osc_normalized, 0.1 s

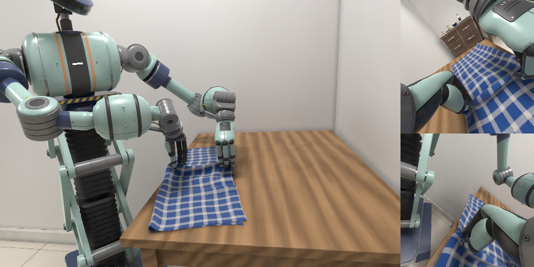R 374 203 793, -1 1 -100, -77 64 1, 0, tips 16 34 124, 21 48 125, 4 48 126, -13 47 122. L 481 320 792, -2 0 -100, -79 62 1, 0, tips 15 -42 124, 19 -55 124, 4 -51 125, -12 -49 122. Camera 1162 -198 1117, -81 53 -25, 56 83 -8

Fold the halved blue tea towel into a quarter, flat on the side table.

[0.002, 0.003, 0.061, 0.019, 0.016, 0.006, 1.00, 0.000, 0.000, 0.000, 0.000, 0.000, 0.000, 0.000, 0.000, 0.000, 0.000, 0.000, 0.000, -0.002, 0.006, 0.064, 0.000, 0.000, 0.000, 1.00, 0.000, 0.000, 0.000, 0.000, 0.000, 0.000, 0.000, 0.000, 0.000, 0.000, 0.000, 0.000]
